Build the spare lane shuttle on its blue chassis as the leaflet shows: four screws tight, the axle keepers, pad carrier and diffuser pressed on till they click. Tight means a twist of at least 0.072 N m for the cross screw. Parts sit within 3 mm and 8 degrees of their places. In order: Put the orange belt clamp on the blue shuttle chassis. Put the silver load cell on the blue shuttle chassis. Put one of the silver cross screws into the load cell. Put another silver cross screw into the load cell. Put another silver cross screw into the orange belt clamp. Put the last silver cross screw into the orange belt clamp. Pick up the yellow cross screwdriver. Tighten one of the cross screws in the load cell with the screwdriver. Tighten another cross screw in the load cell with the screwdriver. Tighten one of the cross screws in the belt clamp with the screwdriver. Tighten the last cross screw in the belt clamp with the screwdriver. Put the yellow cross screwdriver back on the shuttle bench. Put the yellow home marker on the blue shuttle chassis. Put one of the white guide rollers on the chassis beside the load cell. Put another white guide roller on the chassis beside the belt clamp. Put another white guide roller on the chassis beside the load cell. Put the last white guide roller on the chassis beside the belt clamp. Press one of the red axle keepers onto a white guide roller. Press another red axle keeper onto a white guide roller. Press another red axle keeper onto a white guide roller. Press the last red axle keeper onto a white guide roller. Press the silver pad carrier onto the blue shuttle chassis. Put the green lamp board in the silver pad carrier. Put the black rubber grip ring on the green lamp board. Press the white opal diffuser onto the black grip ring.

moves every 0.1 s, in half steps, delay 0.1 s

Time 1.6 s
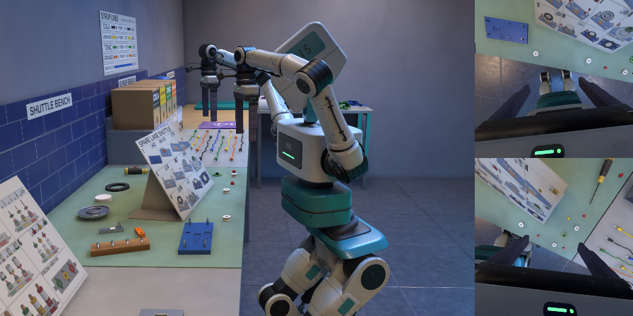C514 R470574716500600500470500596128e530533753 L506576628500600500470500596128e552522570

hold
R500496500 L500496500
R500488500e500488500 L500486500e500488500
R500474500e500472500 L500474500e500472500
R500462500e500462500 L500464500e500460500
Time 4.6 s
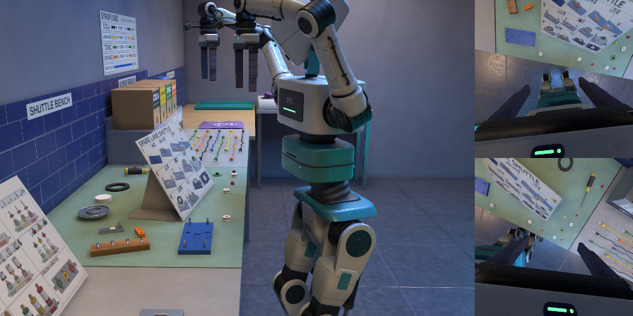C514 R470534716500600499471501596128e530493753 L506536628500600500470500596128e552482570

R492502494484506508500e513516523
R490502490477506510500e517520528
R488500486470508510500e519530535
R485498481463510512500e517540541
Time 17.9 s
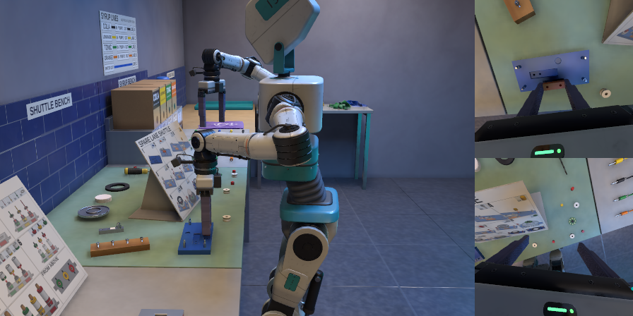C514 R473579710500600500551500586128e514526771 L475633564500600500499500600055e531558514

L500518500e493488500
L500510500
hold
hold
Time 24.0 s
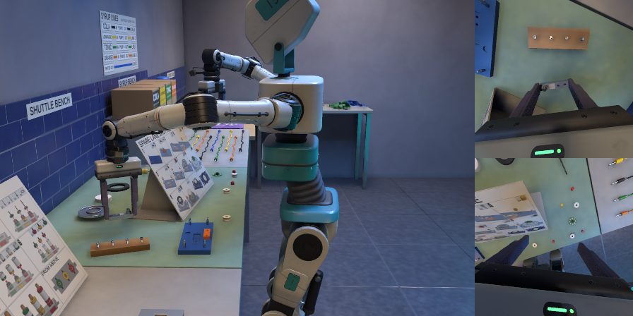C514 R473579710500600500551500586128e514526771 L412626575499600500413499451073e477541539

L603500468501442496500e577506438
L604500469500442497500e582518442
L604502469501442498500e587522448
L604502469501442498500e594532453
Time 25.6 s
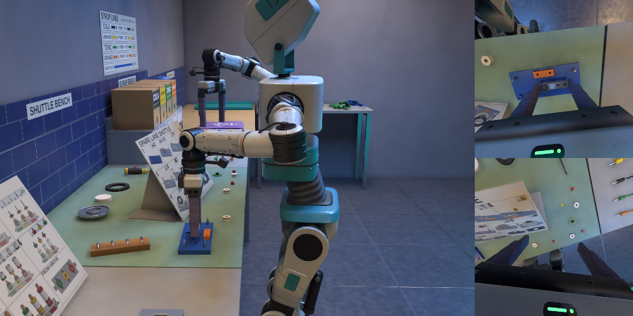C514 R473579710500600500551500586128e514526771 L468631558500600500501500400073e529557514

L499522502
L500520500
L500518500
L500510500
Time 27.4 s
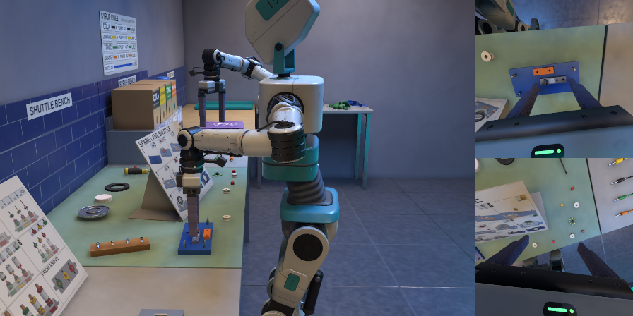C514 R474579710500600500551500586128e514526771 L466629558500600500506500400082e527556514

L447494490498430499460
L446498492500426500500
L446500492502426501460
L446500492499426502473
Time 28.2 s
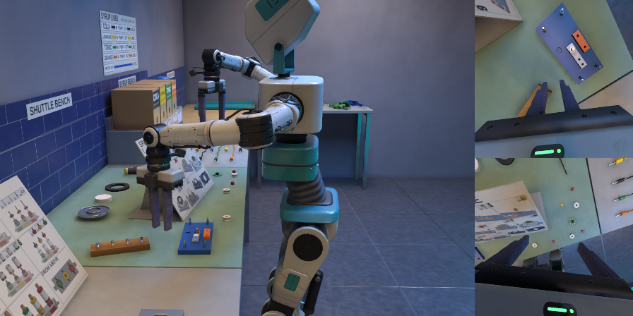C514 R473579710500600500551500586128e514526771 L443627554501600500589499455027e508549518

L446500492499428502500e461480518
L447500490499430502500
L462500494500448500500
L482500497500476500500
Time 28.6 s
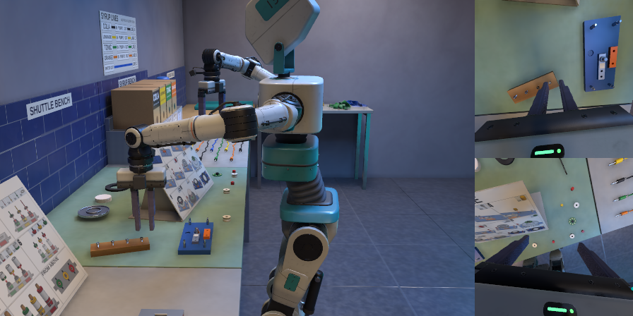C514 R473579710500600500551500586128e514526771 L431627552501600500600499509027e498545523

hold
hold
hold
hold
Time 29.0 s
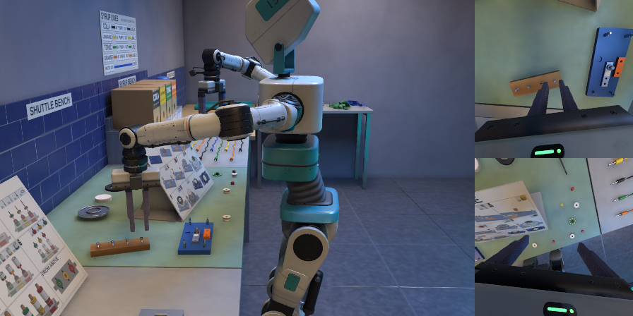C514 R473579710500600500551500586128e514526771 L429627552501600500598499519027e496545523

L503512500
L504526501
L504532501
L500528500502500501473
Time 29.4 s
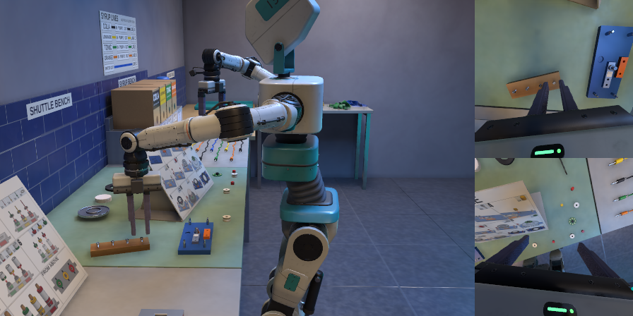C514 R473579710500600500551500586128e514526771 L429630552501600500598499519027e497545523

L500518500
L500510500
hold
hold
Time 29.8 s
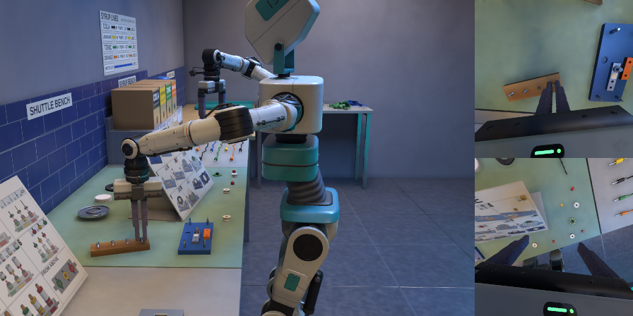C514 R473579710500600500551500586128e514526771 L429634552500600500598500519008e496546524

hold
hold
L500490500
L502478501
L507462500
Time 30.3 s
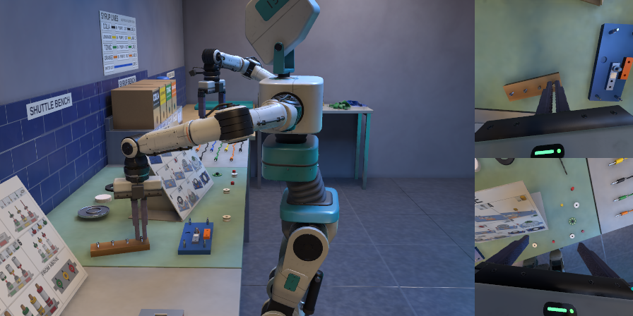C514 R473579710500600500551500586128e514526771 L429632552500600500598500519008e496546523

L519452502
L549460505
L582474508
L601488509498502499500
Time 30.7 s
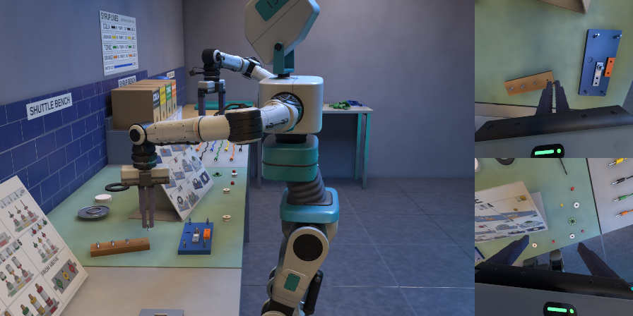C514 R473579710500600500551500586128e514526771 L437624553500600500598500519008e502546520

L604496512
L604504512
L598510510e584536489
L574524506
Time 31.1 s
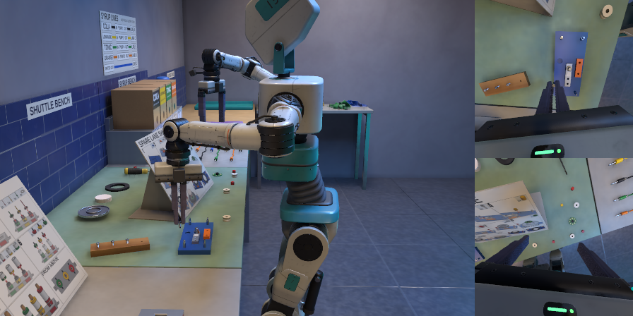C514 R473579710500600500551500586128e514526771 L460623555499600499598501518008e521553515

L544534506501502498500
L520526503
hold
hold
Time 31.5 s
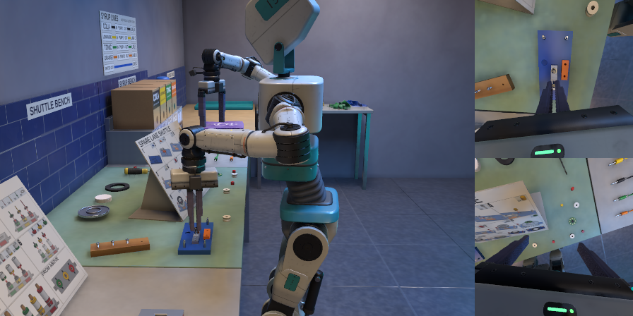C514 R473579710500600500551500586128e514526771 L468628556500600500598500518008e531557514

hold
L498508499
L500514497
L500514497
L500512500
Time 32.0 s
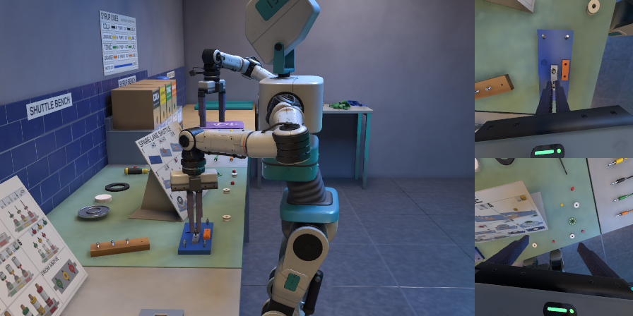C514 R473579710500600500551500586128e514526771 L468630555500600500598500518008e531557514

L500512500
L500512500
L500514500
L500512500
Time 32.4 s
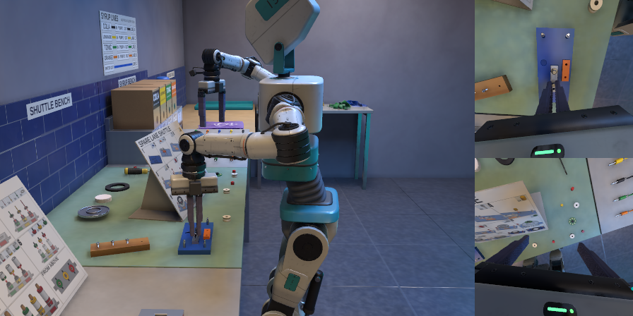C514 R473579710500600500551500586128e514526771 L468633555500600500598500518008e530557514

L500508500
hold
hold
L500502500501500498510
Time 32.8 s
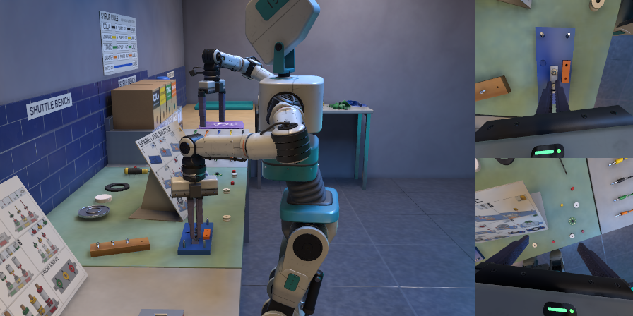C514 R474579710500600500551500586128e514526771 L468634555500600500598500518008e530556514

L500502500501500498509
hold
hold
hold
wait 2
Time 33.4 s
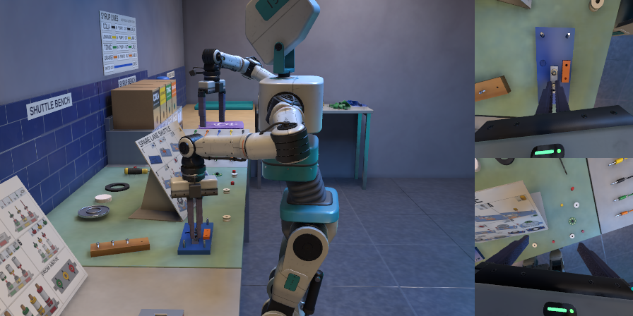C514 R473579710500600500551500586128e514526771 L468634555500600500598500518008e530556514

hold
L500490500
L500474500
L491466498
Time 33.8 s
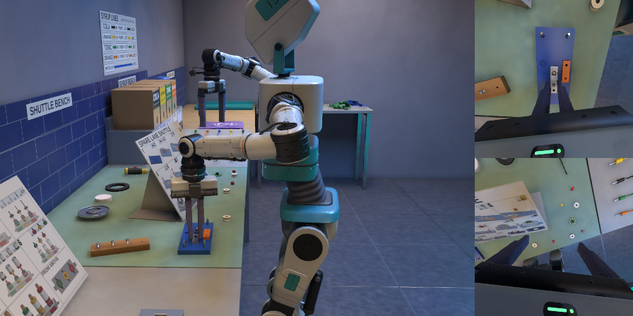C514 R473579710500600500551500586128e514526771 L468634555501600500598499518017e530556514

L478468496
L458478493
L434490490500498500500
L416496488500498500510
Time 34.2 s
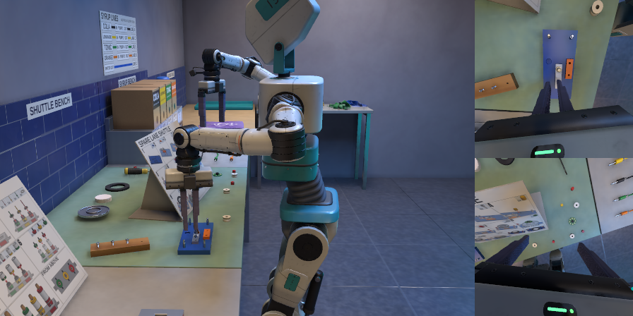C514 R474579710500600500551500586128e514526771 L463627554500600500598499518017e526555514

L410498486
L408500485
L408500485
L410500486e430474529
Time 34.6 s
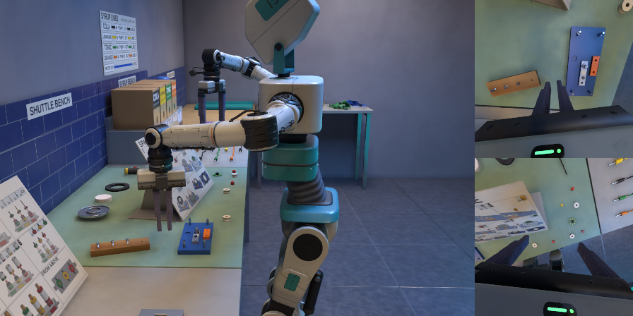C514 R473579710500600500551500586128e514526771 L444627552501600501598499518017e510549518

L411500488499498502500e432470533
L421498488
L440500489
L462502494
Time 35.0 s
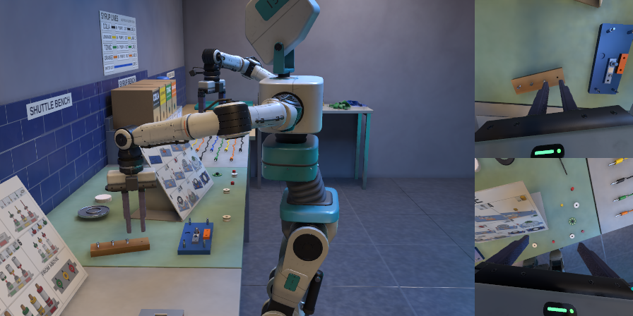C514 R473579710500600500551500586128e514526771 L425627549501600500598498519027e494544525

L482500497
hold
hold
hold
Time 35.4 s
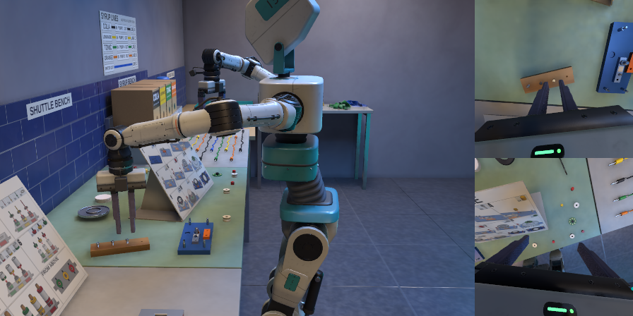C514 R473579710500600500551500586128e514526771 L420627548501600500598499519027e490543528

hold
hold
L501500498
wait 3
L502514501
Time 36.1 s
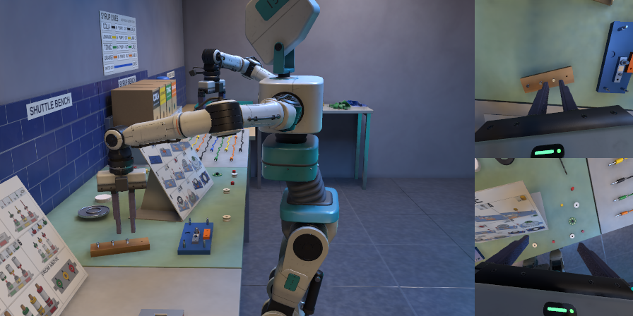C514 R473579710500600500551500586128e514526771 L420627548501600500598499519027e490543527

L502528501
L500532500
L500528500500500503473
L500520500
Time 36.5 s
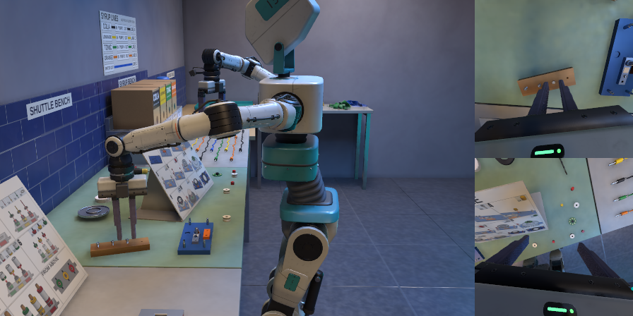C514 R473579710500600500551500586128e514526771 L420632548501600500598499519027e490544528

L501510498500500500500
hold
hold
hold
hold
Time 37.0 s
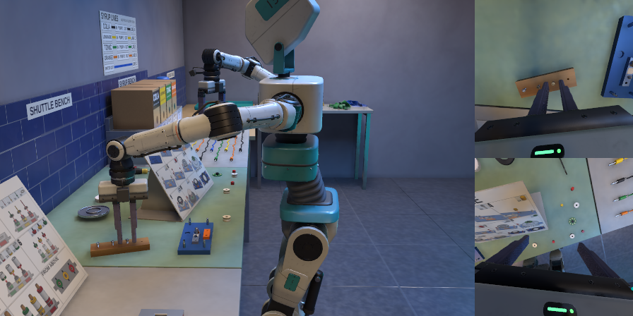C514 R473579710500600500551500586128e514526771 L420634548500600500598500519027e490545528

hold
hold
hold
L500490500
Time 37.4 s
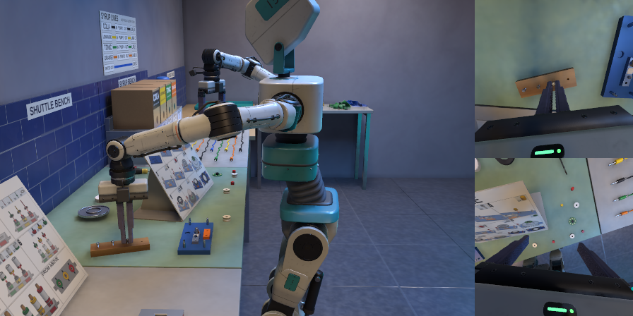C514 R473579710500600500551500586128e514526771 L420634548500600500598500519008e490545528

L500478500
L507464500
L519456502
L548462504500504500500
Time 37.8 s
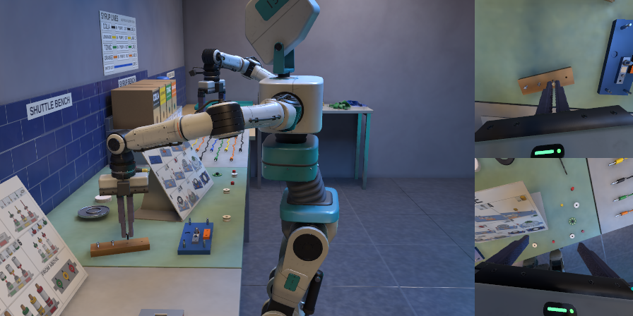C514 R473579710500600500551500586128e514526771 L421628548500600500598500519008e491544527

L578474504500508500500
L595488504501510498500
L600496504500512497500
L602500505500514497500
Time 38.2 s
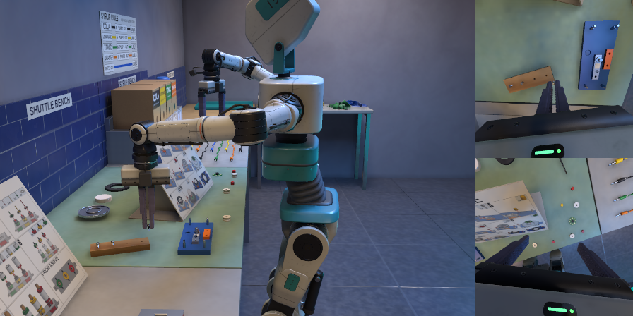C514 R474579709500600500551500586128e514526771 L438623549499600500599501513008e505547519

L604502506501512498500
L601504506501512498500e587542488
L595510504501512496500
L568522504501508496500
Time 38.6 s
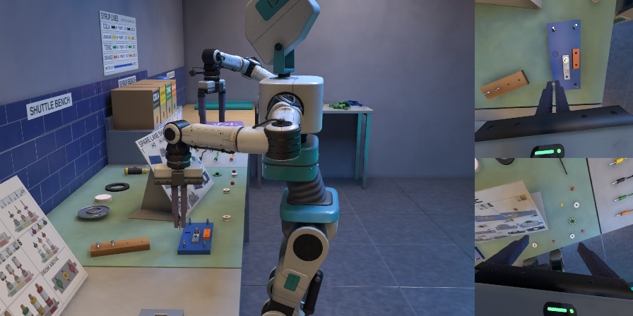C514 R474579709500600500551500586128e514526771 L460624550499600500600501504008e525555515

L542532502500504497500
L519524502
hold
hold
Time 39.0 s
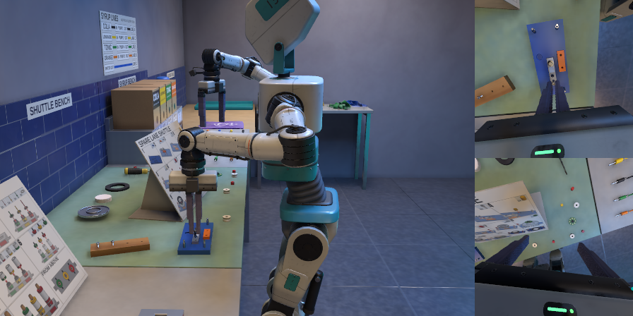C514 R473579710500600500551500586128e514526771 L468629550500600500600500501008e534559514

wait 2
L500506497
L501512496
L501514498
L500514500
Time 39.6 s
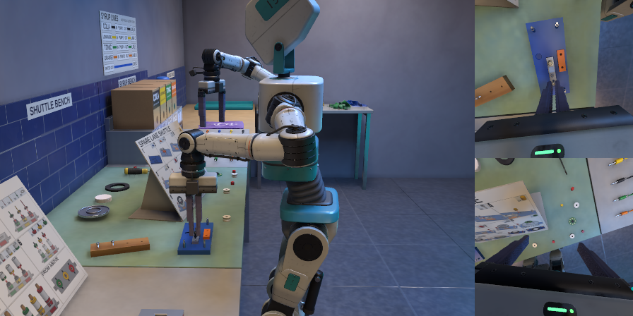C514 R473579710500600500551500586128e514526771 L468630550500600500600500501008e534559514

L500514500
L500512500
L500512500
L500512500
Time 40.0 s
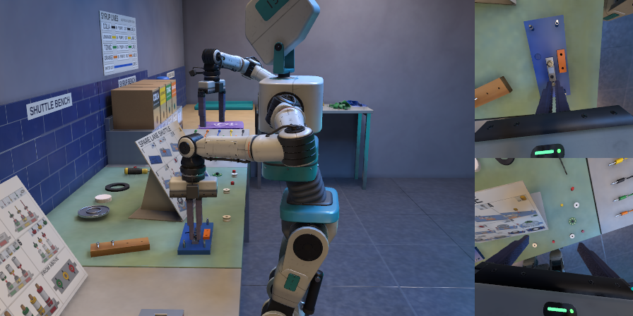C514 R473579710500600500551500586128e514526771 L468633550500600500600500501008e534558514

L500508500
hold
hold
L500502500502502501510
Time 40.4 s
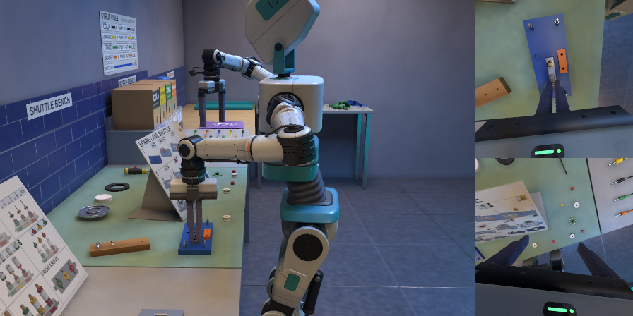C514 R473579710500600500551500586128e514526771 L468634550500600500600500501008e533558514

L500502500502502501509
L500502500500500500500
hold
hold
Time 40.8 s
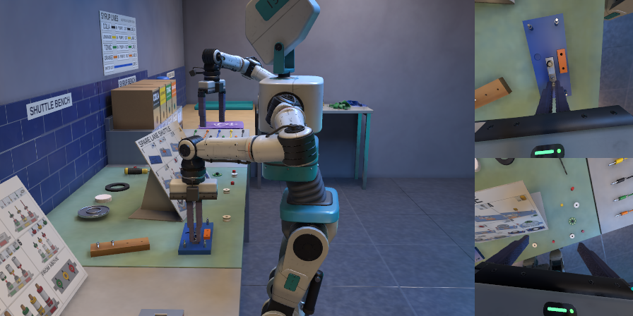C514 R473579710500600500551500586128e514526771 L468634550500600500600500500014e534558514

L500500500
L500490500
L500474500e504506501
L490466500500498500500e494506501
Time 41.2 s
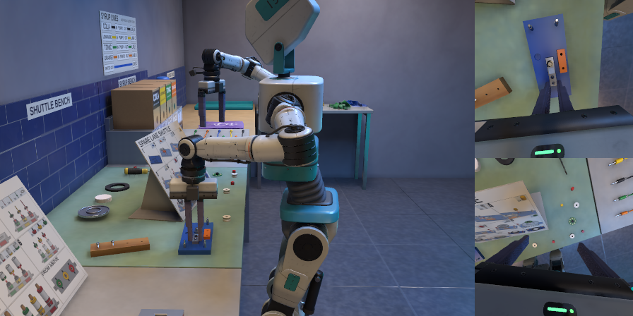C514 R473579710500600500551500586128e514526771 L468633550500600500600500500017e534558514

L471468498500494500500
L445476496500486500500
L416488494500476500500
L399496494500468500510
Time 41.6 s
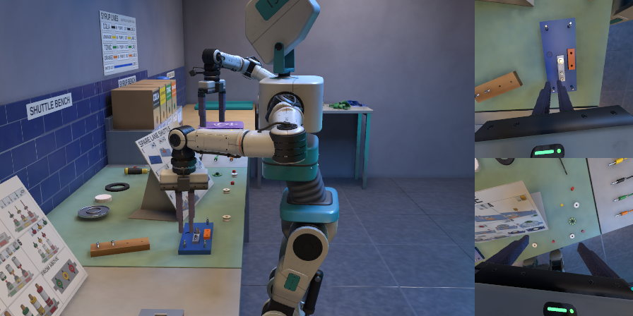C514 R473579710500600500551500586128e514526771 L460627549500600500600500508017e528557514

L394500494500466500500
L392500493500466500500
L392500493499466502500
L392500493499464502500
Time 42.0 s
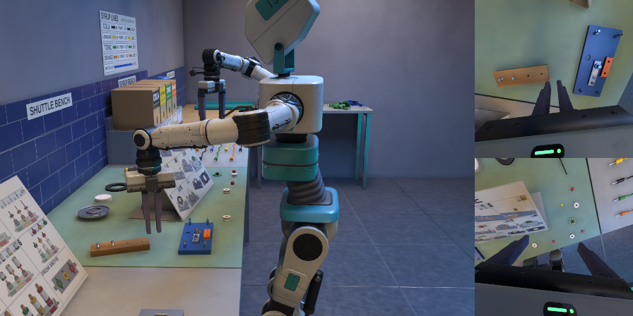C514 R473579710500600500551500586128e514526771 L436627548501600501594499533023e507548519

L393500491499466502500e414474550
L405500493499470502500e423482552
L422498493499476504500e442490543
L451502495500484503500
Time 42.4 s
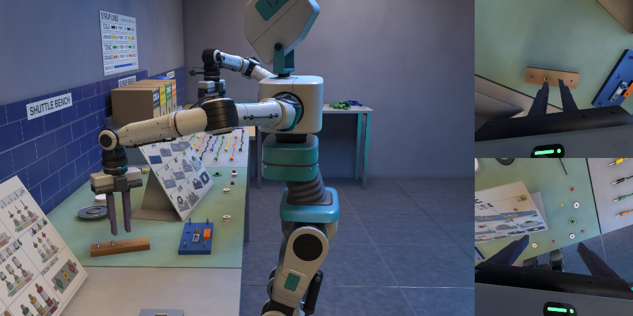C514 R473579710500600500551500586128e514526771 L415627547501600501584499555027e487542530

L480502497499492502500
L496500499
hold
hold
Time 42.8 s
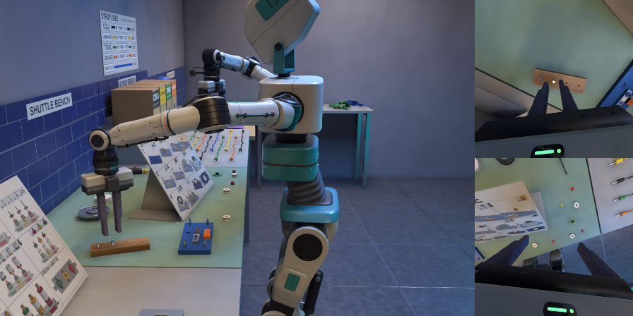C514 R473579710500600500551500586128e514526771 L410627546500600500581500559027e482542534

L500514500
L500526500
L501532498
L498528499500500500473
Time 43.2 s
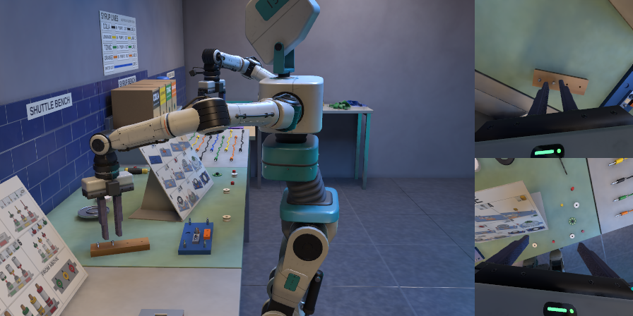C514 R473579710500600500551500586128e514526771 L410630546500600500581500559027e482543534

L500520500
L500510500
hold
hold
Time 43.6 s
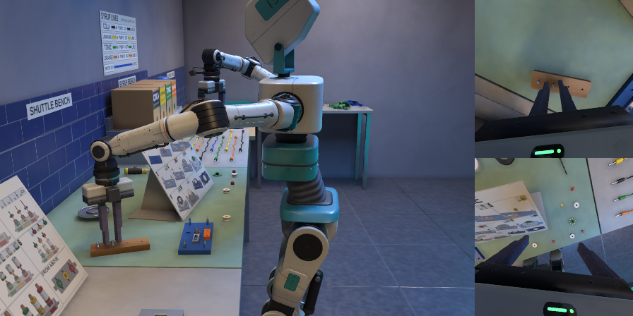C514 R473579710500600500551500586128e514526771 L410634546500600500581500559012e481545534

L500500500
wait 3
L500490500
L502478501
L504464501
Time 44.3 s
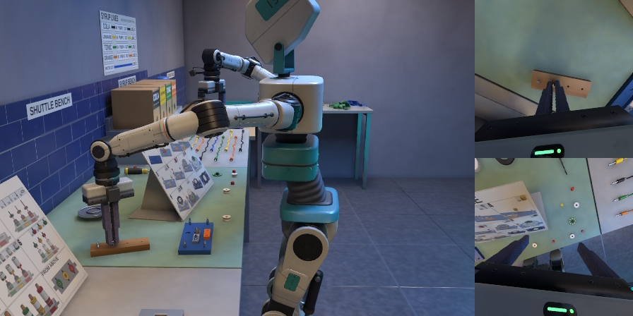C514 R473579710500600500551500586128e514526771 L410633546500600500581500559008e481544534

L513456503500502500500
L541460509500516500500
L572472515500530500500
L589486518501542498500
